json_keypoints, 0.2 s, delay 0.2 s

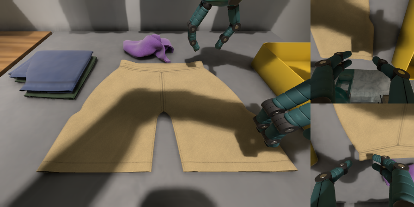R 541 -143 863, 0 0 -100, 0 100 0, 46, tips 0 -32 145, 12 31 146, -12 31 146. L 276 -202 857, -1 0 -100, 0 -100 0, 49, tips 0 33 145, 12 -33 147, -12 -33 147. Base. Head 0 50. Camera 185 0 1030, 64 0 -77, 0 -100 0
{"right": {"points": [541.9, -143.2, 983.2, 541.3, -176.3, 863.3, 541.3, -110.6, 863.2], "thumb": [0.0, -32.0, 145.2], "index": [11.5, 30.9, 146.2], "middle": [-11.5, 30.8, 146.2]}, "left": {"points": [276.2, -202.6, 976.9, 275.6, -236.4, 856.8, 275.6, -167.7, 857.1], "thumb": [0.0, 33.0, 145.3], "index": [11.5, -32.7, 146.7], "middle": [-11.5, -32.7, 146.7]}, "base": [0.0, 0.0, 0.000], "head": [0.000, 0.871]}

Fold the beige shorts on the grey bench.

{"right": {"points": [543.3, -142.7, 956.1, 543.2, -175.3, 836.1, 543.2, -110.3, 836.0], "thumb": [0.0, -31.7, 145.2], "index": [11.5, 31.0, 146.5], "middle": [-11.5, 30.6, 146.6]}, "left": {"points": [271.8, -226.8, 958.5, 271.7, -259.6, 838.6, 271.8, -194.4, 838.5], "thumb": [0.0, 31.9, 144.7], "index": [11.5, -30.8, 147.3], "middle": [-11.5, -30.8, 147.3]}, "base": [-0.1, 0.0, 0.000]}
